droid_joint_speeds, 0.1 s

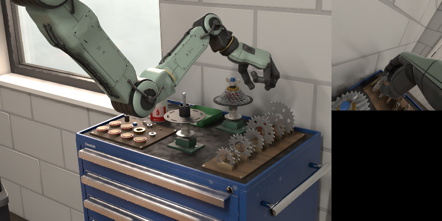R joints -22 33 85 -30 -80 64, 783 195 172, 30 18 -94, 75 -65 11, 30, tips 19 32 148, 30 80 150, 8 81 150, -13 48 79. Torso joints 820. Base. Camera -190 -1109 656, 42 85 -33, 89 -46 -5

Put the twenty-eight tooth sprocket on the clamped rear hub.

[0.03, 0.10, -0.34, -0.09, 0.17, 0.76, 0.74, 0.000, 0.000, 0.000, 0.000, 0.000, 0.000, 0.000, 0.000, 0.000, 0.000, 0.000, 0.000, 0.000, 0.000, 0.000, 0.00]
